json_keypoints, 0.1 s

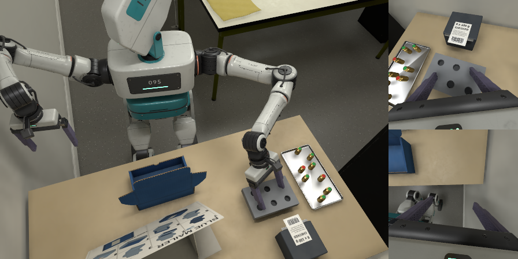R 354 -366 205, 0 0 -100, 0 -100 0, 128. L 594 377 61, 43 31 -85, 58 -81 0, 104. Base. Camera 913 22 1057, -54 10 -84, 15 99 2
{"right": {"points": [353.7, -365.7, 324.7, 353.8, -291.7, 204.7, 353.6, -439.7, 204.7]}, "left": {"points": [543.0, 339.6, 163.1, 630.5, 326.3, 61.1, 558.2, 427.2, 61.4]}, "base": [0.0, 0.0, 0.000]}

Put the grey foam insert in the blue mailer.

{"right": {"points": [353.3, -365.7, 324.9, 353.5, -291.7, 204.9, 353.3, -439.7, 204.9]}, "left": {"points": [507.0, 322.0, 186.4, 592.0, 302.6, 84.5, 531.3, 406.0, 84.7]}, "base": [0.0, -0.1, 0.000]}
